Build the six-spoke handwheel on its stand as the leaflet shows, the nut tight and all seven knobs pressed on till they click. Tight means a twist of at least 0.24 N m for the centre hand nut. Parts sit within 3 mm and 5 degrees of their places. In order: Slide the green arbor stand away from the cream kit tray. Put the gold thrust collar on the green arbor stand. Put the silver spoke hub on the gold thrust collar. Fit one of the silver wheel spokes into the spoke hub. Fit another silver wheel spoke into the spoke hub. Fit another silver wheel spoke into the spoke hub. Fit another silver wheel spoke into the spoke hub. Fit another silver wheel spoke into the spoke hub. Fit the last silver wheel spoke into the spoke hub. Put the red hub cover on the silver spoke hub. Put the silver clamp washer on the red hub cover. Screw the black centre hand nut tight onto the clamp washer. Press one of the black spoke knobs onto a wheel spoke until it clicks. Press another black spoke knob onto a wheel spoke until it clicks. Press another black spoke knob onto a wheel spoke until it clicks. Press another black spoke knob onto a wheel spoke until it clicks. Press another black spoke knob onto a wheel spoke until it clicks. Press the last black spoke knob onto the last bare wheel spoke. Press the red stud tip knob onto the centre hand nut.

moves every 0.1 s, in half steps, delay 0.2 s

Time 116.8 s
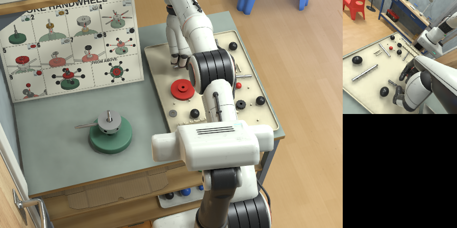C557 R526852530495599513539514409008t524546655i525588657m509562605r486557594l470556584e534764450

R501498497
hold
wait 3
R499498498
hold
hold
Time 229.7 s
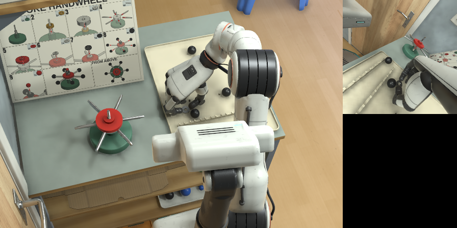C557 R523858484500600500409500460007t524545655i525586656m509562606r486557594l470556585e551729422

R499500498t500502498i500497498m500499495r500500496l501500496
Rt500503499i500496499r500500496
Rm500500495r500500496l501501496
Rm500500495r500500496l501501496
Rr500500496
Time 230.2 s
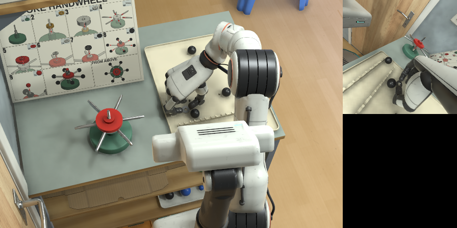C557 R523859485500600500409500460007t524545654i525585656m509561601r486557591l470556582e551729422

Rm500500496r500501496l500501497
R502494499m500500496r500501496l500501497
R502486499
R502474499t501505499i501496499m500501497r499501498l500501498
R501460497
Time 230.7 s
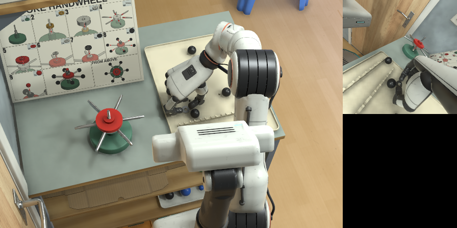C557 R523858485500600500409500460007t524545655i525585656m509561594r486557584l470558576e551729422

R501464497m500502499r499502498
R502480499
hold
hold
hold
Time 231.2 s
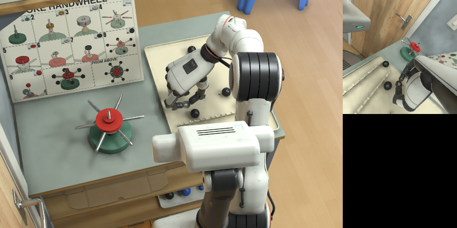C557 R523851485500600501409500460007t524546655i526585657m509563591r485559582l469559574e551727418

R476472486500496500500
R447444473502494499500
R425428463502490499500
R413430458500488500500
R404432459498488501500
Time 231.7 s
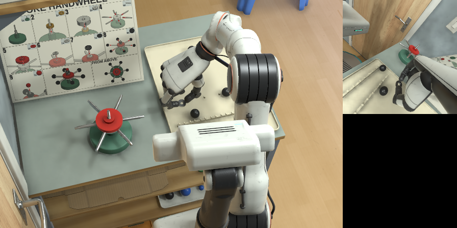C557 R518845482500600501410500457007t524546655i526585657m509563592r485559582l469559574e549724414

R401432458498488501500
R404436459498488501500
R406438458498488504500
R407444460498488504500
R412452461498486504500
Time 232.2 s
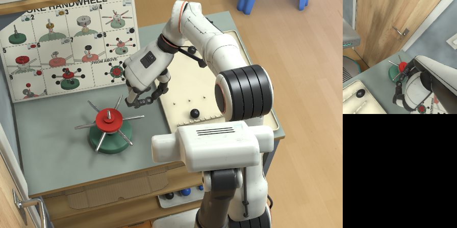C557 R492827471501600501415502447007t524546655i526585657m509563592r485559582l469559574e542719402

R421470468499488503500
R434488474498490501500
R459508482
R481522491
R495528496
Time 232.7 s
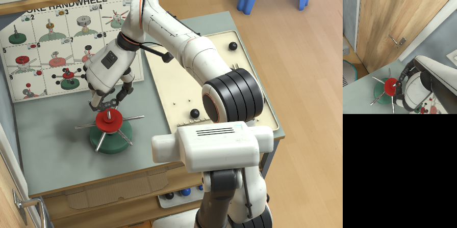C557 R469816461501600501422502438007t524546655i526585657m509563592r485559582l469559574e537719399

R502526499
R504514500499500503500
hold
hold
hold
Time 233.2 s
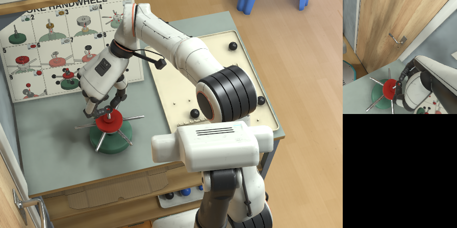C557 R466823460500600500422500437007t524546655i526585657m509563592r485559582l469559574e535720401

hold
hold
R502498499
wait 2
R503504501
R503508501
R503512501
R503512498
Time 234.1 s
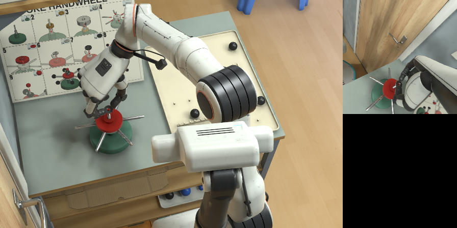C557 R466823461500600500422500437007t524546655i526585657m509563592r485559582l469559574e535720402

R503508498
hold
hold
hold
R502504499
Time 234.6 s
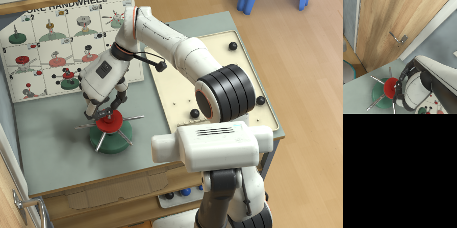C557 R466826461500600500422500437007t524546655i526586657m509563592r485559582l469559574e534721403

R502512499
R502522499
R502526499
R501524497
R501520497
R502510496
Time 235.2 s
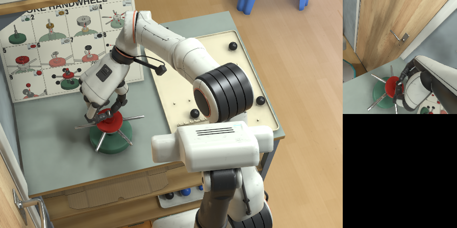C557 R466830461500600499422500437007t524546655i526585657m509563592r485559582l469559574e533722404

R503502498
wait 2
Rt500502499i500498499
Rt499500500i500499500
R502500499t500499500i500501500
Rt500498500i500502500
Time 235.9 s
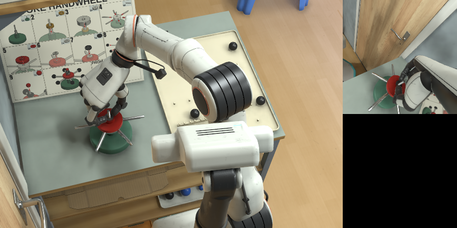C557 R466833461500600500422500437007t524546655i525585657m509563592r485559582l469559574e533722405

Rt501497500i500503500
Rt500497500i499504500
Rt500493500i499510500m500499505r500498503l501498503
Rt499495500m500499508r500498506l501497504
Ri499505500m500499510l500499503
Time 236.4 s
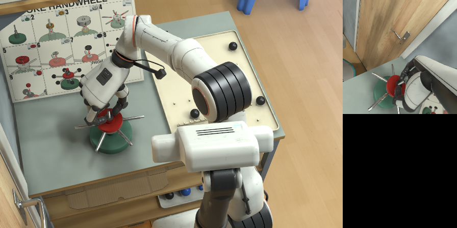C557 R466833461500600500422500437012t525543655i525588656m509563592r485559582l469559574e533722405

Rm500499508l500499502
Ri500499500r500500503l500500502
Rl501500502
Rm500500501r500500503l501500502
Rr500500503l501500502
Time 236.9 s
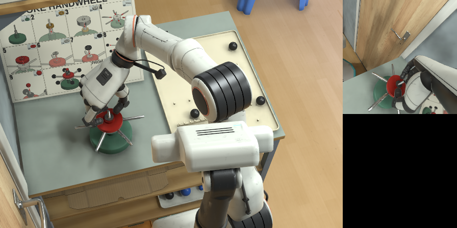C557 R466833461500600500422500437020t524537655i524596656m509561604r486557588l469556579e533722405

Rr500500503l500500502
R502496499r500500503l500500503
R502486499
R503468498
R503460498
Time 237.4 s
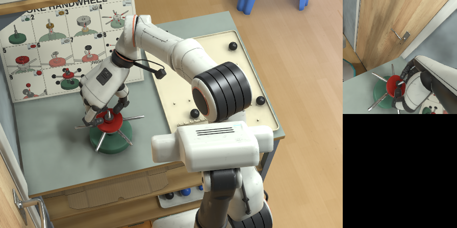C557 R466833461500600500422500437019t524538655i524595656m509561605r486557593l469556584e533722405

R504466500
R503474501
R502476499
R502482499
hold
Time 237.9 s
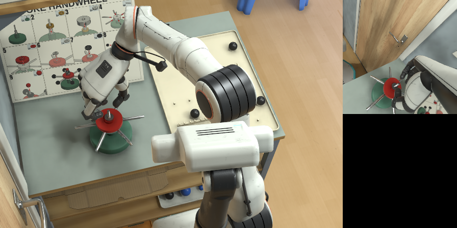C557 R466824461500600500422500437019t524538655i524595656m509561605r486557594l469556584e534721402

R502498499
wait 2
Rt500499501i499502503
Rt500491511i497513514
Rt500475521i497532521
Rt499457518i499543515
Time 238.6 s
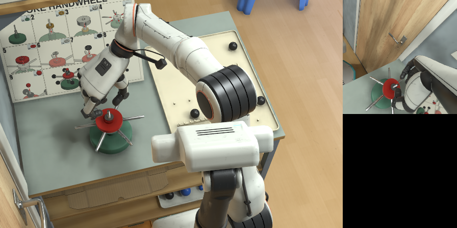C557 R466823461500600500422500437020t524537655i524596657m509561605r486557594l469556584e535720402

Rt500461508i501534504
Rt498476499i501514499
Rt498490498i500505499
hold
hold
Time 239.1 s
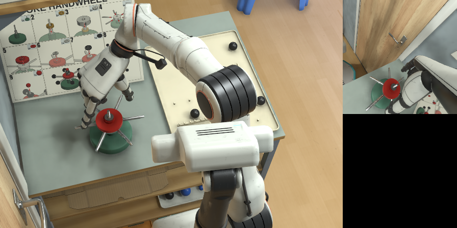C557 R466823461500600500422500437094t523488676i522646677m509561605r486557594l469556584e535720402

Rt500499500
R503496498t500505501i500498500
R516472500504506502500t500511501i500493501
R533440504510516506500t500514501i500489501
R565434513513534506500t500511501i500493499
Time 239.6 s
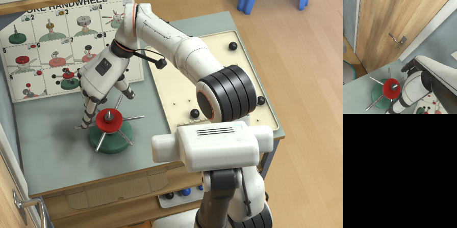C557 R466822461500600500422500438094t521487676i522642678m509561605r486557594l469556584e535720402

R598454521512550505500i500495498
R617482526508560502500t500501498i500493499
R622502526505564501500t500502498i500489500
R616516524503566501500t500508499i500487500
R610524526503566501500t500511500i500488500
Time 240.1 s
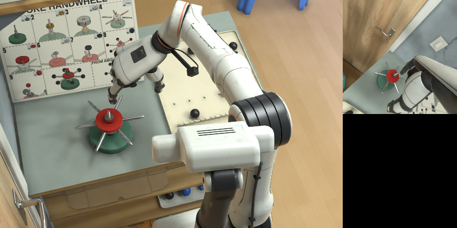C557 R489811467498599510403500476073t521501677i522628678m509561605r486557594l469556584e548714382

R609530528500566500500t500511500i500488500
R611536530498566501500t500511500i500488500
R611540530498568501500t500510500i500488500
R609544528498568501500t500510500i500495500
R608544529498566501500t500510500i500495500
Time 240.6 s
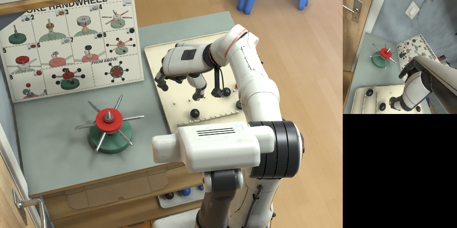C557 R520819475501600509408497539046t522517677i522607678m509561605r486557594l469556584e551713368

R611548535498566501500t500510500i500496500
R611550535496562500500t500500499i500498500
R608550529496558500500t501508499i501489498m500500498r500500498l501500499
R599546526497550499500t500503500i500499500m499500501r501500500l501500501
R585544522496540498500i499501500r500500501
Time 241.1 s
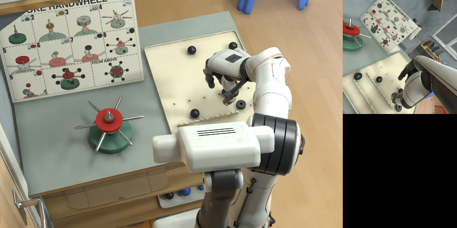C557 R550832483500600503448497585031t522528676i522600678m509561605r486557594l469556584e551713370

R563540516496526498500t500502500i499500500m500501501r500500501l500500501
R537534508t501511498i501489498m500500496r500500496l500500497
R518530503502502496500t500501500i500502500m500501500r499500500l500499500
R504526502m500500502r500500501l500500501
R500520500501500497500t499495501i499507501
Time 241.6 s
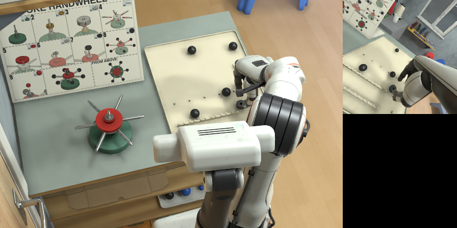C557 R567843488499600500471500596017t522539675i522591677m509562603r486557592l470556583e555714381

hold
R499500498
hold
hold
hold
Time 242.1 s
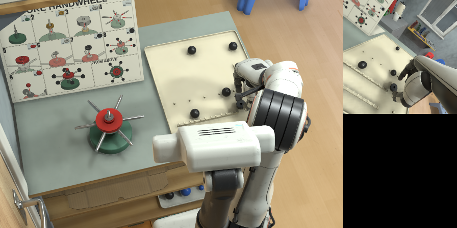C557 R568846488500600500472500596025t522534676i522599678m509562606r486557594l469556585e556714384

hold
R497500499
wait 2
R497518499
R496534498
R498532497
R499518498
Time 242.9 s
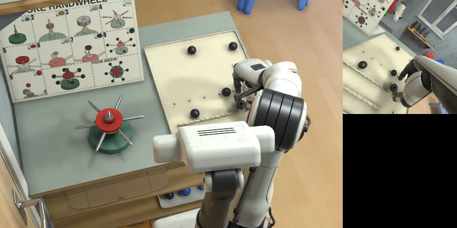C557 R567847488500600500472500596025t522534676i522599678m509562606r486557594l469556585e556714385

R499508498
hold
hold
Rt500503500i500498500
Rt500505500i500496500
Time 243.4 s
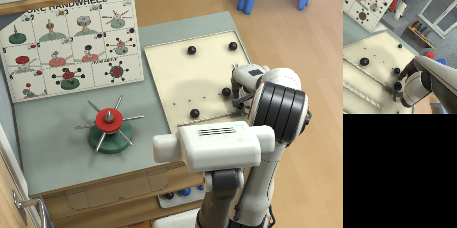C557 R567853488500600500472500596025t522534676i522599678m509562606r486557594l469556585e557715389

hold
Rt500504500i500496500
Rt500503500i500496500
Rt499503500i499495500
Rt500503500i500495500
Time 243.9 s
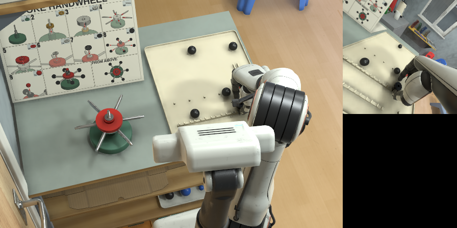C557 R567853488500600500472500596018t522539676i522596678m509562606r486557594l469556585e557715389

Rt500504500i500495500
Rt500500501i500494500
Rt500501500i500496499m500500499
Rt501507498i501492497m500500497r500500497l501500497
Rt501512496i502489496m500499495r500500496l501501496
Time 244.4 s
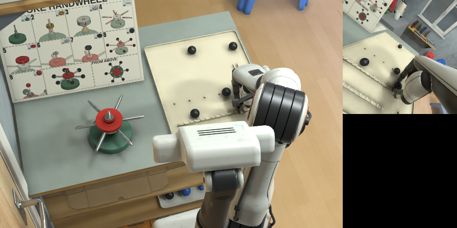C557 R566852488500600501472500596014t521541677i521591679m509562606r486557594l469556585e557715389

Rt501513496i502489497m500500495r500500496
Rm500500495r500500496l501501496
Rt501509498i501493498m500500495r500500496
Rt500505499i500495499m500500496r500501496l500501497
Ri500495499m500500496r500501496l500501497
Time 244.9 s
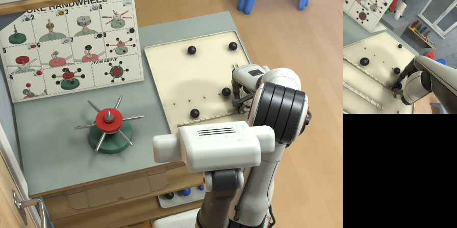C557 R567853488500600500472500596012t522543676i522590678m509562599r486557588l470557579e557715389

R500498500m500501496l500501497
R500488500r499501497
R502476499
R502464499
R501462497
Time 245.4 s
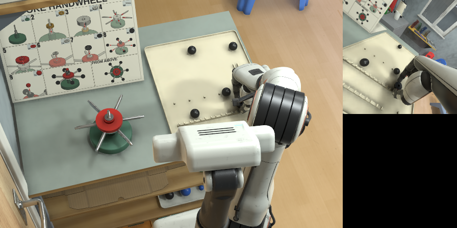C557 R567851488500600500471500596013t521542676i522591678m509563593r486558583l470558575e557715388

R499476498
R500492500
Rr500502500
hold
R495496496500498500500r500501500
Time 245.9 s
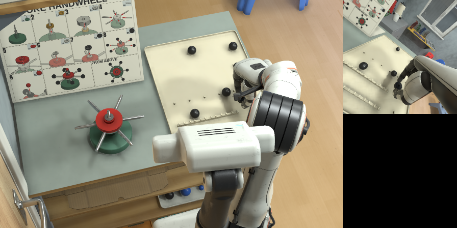C557 R567845488500600500472500596013t521542676i522591678m509563593r486559582l469558575e555714383

R468480489502488499500
R435462480502472499500
R412454473502454496500
R401454470502440496500t501507499i501493499r500500499l500500499
R401458470501434497500t501508498i501492498m500501498r500501498
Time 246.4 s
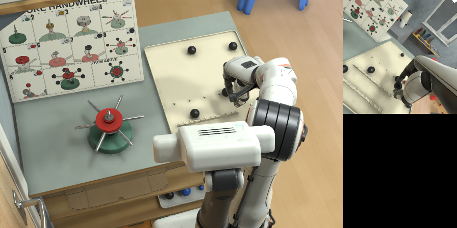C557 R557839485501600502458499591013t521542676i522591678m509563593r486560583l469558575e553714378

R406462474499434498500t501509498i501491498l500501498
R411462476497434499500t501510497i501490497m500501498r499501498
R410464474496432500500t501512497i501489497
R415466473496434500500i502488497m500500499
R416468475497434502500r500501499
